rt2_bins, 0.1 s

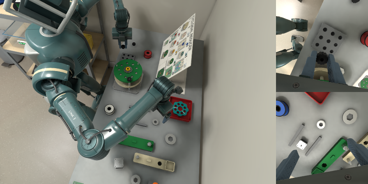R 462 -319 182, 0 0 -100, 54 -84 0, 106. L 326 147 137, 0 0 -100, 100 -6 0, 24. Base. Camera 330 -622 883, 7 50 -86, 100 -8 3

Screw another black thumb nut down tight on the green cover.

0 128 128 128 128 128 128 10 125 119 131 128 128 143 216 128 128 128
